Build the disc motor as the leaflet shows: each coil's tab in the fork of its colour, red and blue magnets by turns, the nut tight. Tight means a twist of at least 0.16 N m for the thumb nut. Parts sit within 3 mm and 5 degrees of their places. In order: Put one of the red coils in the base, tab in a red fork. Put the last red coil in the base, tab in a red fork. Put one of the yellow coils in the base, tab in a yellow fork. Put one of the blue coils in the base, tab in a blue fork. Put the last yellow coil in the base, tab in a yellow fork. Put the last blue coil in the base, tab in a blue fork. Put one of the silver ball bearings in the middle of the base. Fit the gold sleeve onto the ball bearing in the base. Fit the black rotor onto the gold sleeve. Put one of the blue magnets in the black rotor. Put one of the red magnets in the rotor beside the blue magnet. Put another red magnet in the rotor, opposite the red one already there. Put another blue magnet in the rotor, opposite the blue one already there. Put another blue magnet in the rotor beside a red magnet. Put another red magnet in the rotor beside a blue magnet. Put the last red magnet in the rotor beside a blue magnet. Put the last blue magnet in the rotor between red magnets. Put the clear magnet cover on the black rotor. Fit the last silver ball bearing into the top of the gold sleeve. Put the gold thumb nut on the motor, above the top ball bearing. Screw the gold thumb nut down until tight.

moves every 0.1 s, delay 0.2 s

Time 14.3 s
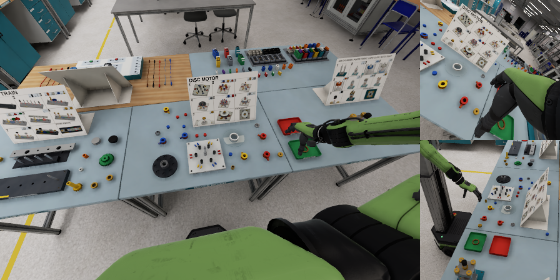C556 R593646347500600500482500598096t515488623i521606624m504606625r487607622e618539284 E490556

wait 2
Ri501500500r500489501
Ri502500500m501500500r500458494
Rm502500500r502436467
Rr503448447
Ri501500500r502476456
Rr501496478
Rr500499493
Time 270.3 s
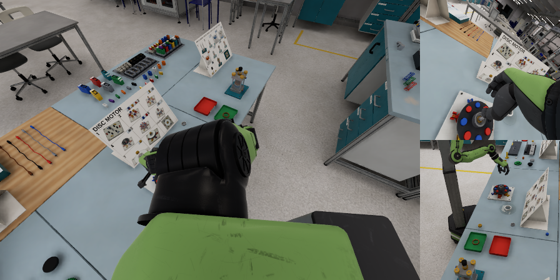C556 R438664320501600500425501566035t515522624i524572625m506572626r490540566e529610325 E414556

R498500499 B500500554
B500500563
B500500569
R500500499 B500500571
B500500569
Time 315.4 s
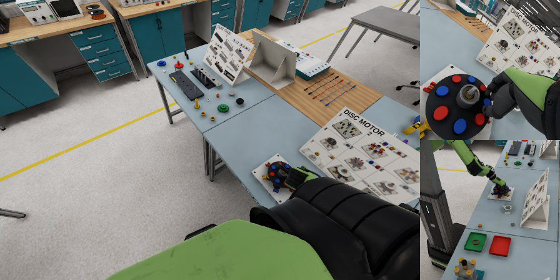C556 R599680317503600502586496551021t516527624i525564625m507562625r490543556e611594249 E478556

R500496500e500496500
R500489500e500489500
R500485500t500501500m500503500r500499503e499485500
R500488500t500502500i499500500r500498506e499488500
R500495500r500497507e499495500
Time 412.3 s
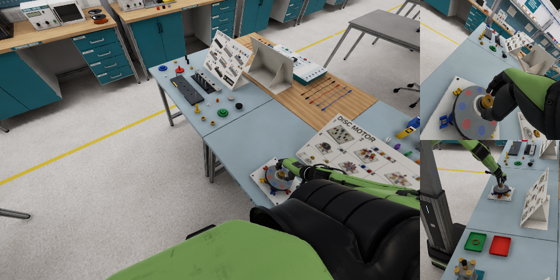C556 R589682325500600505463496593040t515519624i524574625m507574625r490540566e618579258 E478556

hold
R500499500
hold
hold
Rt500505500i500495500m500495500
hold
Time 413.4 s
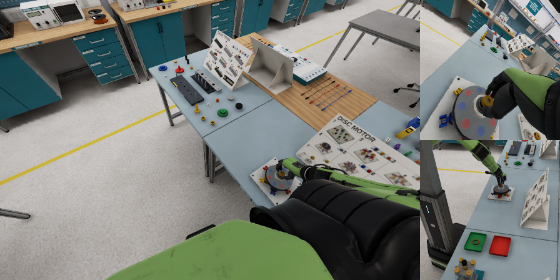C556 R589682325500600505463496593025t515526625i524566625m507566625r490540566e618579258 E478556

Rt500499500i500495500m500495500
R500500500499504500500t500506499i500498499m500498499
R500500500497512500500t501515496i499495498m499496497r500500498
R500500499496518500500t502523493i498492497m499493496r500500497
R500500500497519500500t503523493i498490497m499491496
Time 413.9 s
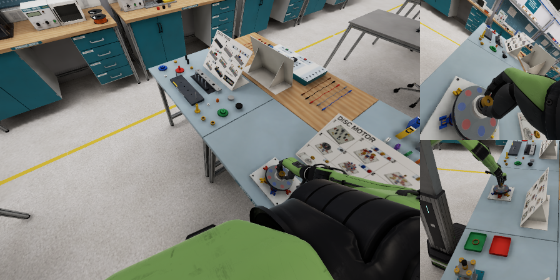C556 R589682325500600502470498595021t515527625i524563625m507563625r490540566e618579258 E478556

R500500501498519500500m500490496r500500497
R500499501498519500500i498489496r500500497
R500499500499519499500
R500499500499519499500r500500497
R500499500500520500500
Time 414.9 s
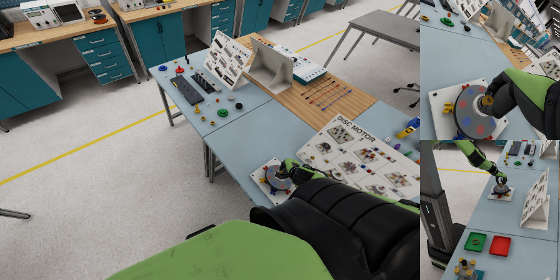C556 R589682326500600498541502591019t515528624i523563625m506562625r490541557e612591252 E478556

R499500500500519500500
R500499500500519500500r500501499
R500499500500519500500
R499499500500519499500
R499499499500519499500
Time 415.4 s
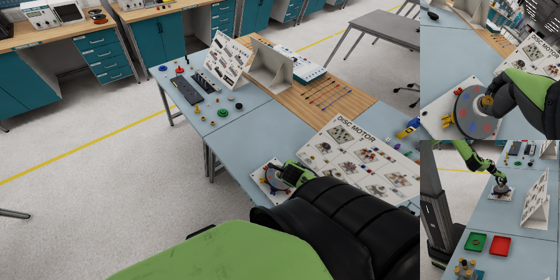C556 R589682326499600499571501570019t515528624i523563625m506562625r490543556e607600250 E478556

R499499499500519500500
R500500500500519500500
R499500500500519499500
R499499500500519499500
R500499500501520499500
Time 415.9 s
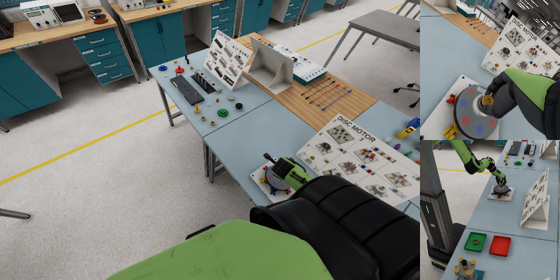C556 R589682326500600500591500541019t515529624i523563625m506563625r490543556e599608253 E478556

R500499500501520499500
R500499500500519498500
R500499500500519498500
R500500500501519498500
R500499500501519498500
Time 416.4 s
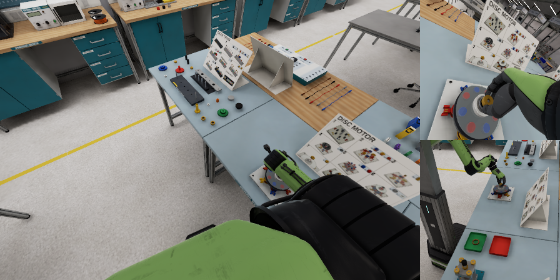C556 R589682326502600500600498509019t515529624i523563625m506563625r490543556e593614256 E478556

R499499500500519497500
R499500501500515498500t501511497i499494498m500495498
Rt500499500i500499500m500499500
R500499500t500498500i500501500m500501500
R501499500500500500500t501497500i500502500m500502500
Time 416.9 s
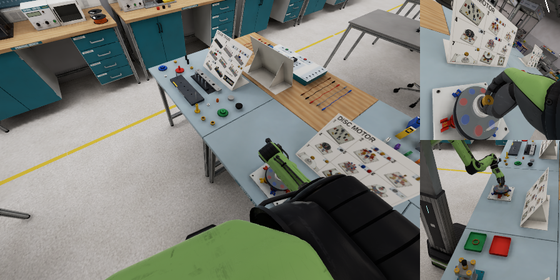C556 R589682326506600500597494477020t514529624i524564625m506564626r490543556e585619263 E478556

Rt501496500i500503500m500503500
R500500500t501492500i500508500m500509500r500499502
Ri500508500r500499505
Rr500499506
Rt500499500r500499506
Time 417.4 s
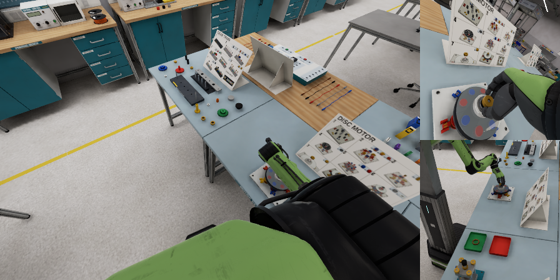C556 R589682326507600500597493477036t515520624i524572626m506572626r490542558e585619263 E478556

Rm501501500r500499505
R500500500500496501500r500499504
R500499500500488502500
R500499499499482503500
R500500499499481503500
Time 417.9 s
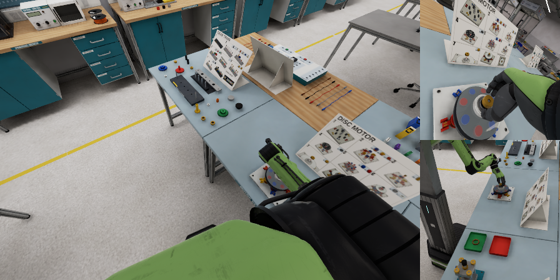C556 R589682326505600500599495485040t515519624i524574626m507574626r490540566e587618261 E478556

R501500499500481502500
R500499500500481502500
R500500500499481502500
R500500500499481501500
R500500500500481501500
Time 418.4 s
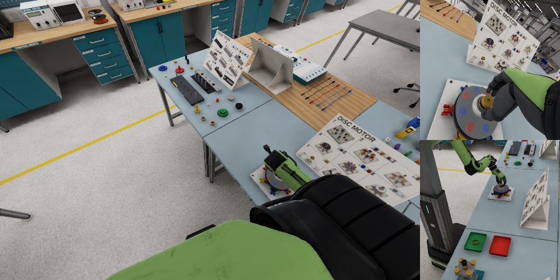C556 R589682326502600500598498521040t515519624i524574626m507574626r490540566e595612255 E478556

R500500500500481501500
R499500500500481501500
R500501500500481501500
R500501500500481501500
R500500500500481500500
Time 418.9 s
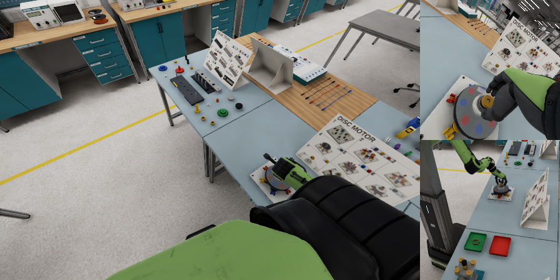C556 R589682326500600499584500555040t515519624i524574626m507574626r490540566e602605251 E478556

R500499501500481500500
R500500500500481500500
R500500500500481501500
R500499500500481501500
R499499500500481500500
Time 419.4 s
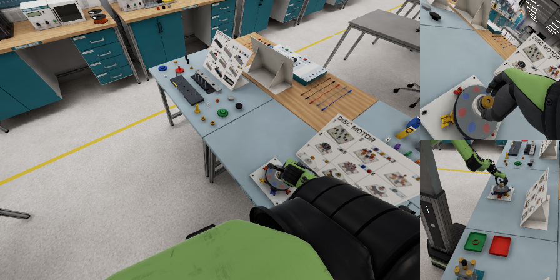C556 R589682326500600499559501581040t515519624i524574626m507574626r490540566e610595251 E478556

R500500499499481500500
R500500499499481500500
R500500500500481500500
R500500501500481500500
R500500500500481500500
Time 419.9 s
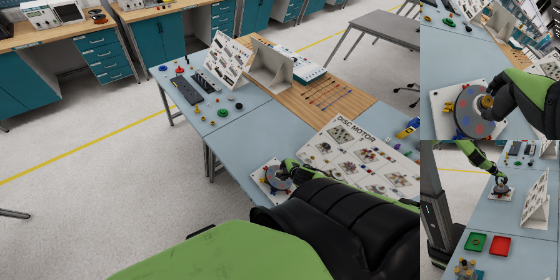C556 R589682325500600498526502597040t515519624i524574626m507574626r490540566e615586253 E478556

R500500500500481501500
R500500499501481501500
R499500499501481500500
R499500499502481500500
R500501499503481500500
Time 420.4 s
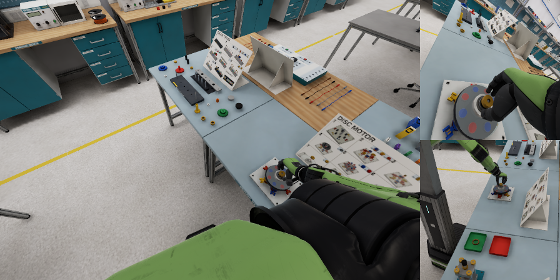C556 R589682325501600499490501599040t515519624i524574626m507574626r490540566e618580257 E478556

R500500499504481500500
R500500499504485500500
hold
hold
hold
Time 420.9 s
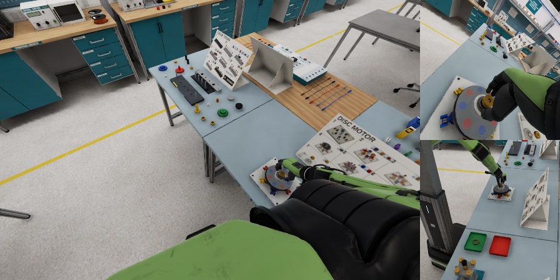C556 R589682325500600505463496593040t515519624i524574626m507574626r490540566e618579258 E478556

Rt500505500i500495500m500494500
hold
Ri500495500m500494500
Rt500504500i500494500m500494499
Rt500504500i500495500m500494499
Rt500504500i500494500m500494500
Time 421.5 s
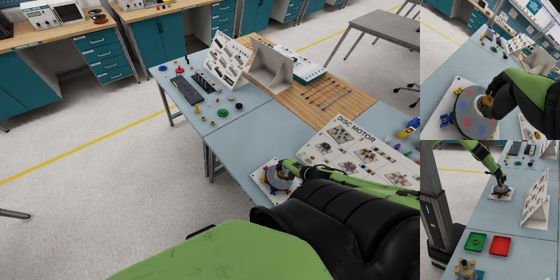C556 R589682325500600505463496593028t515524624i524568626m507567626r490540566e618579258 E478556

Rt500504500i500494500m499500500
Rt500501500i500499500m500499500
Rt501509498i499496499m500495498r500500499
Rt501515495i499493497m500492496r500500497
R500500500499504500500t501515496
R500500500497512500500t501515496i499491497m499491497r500500497
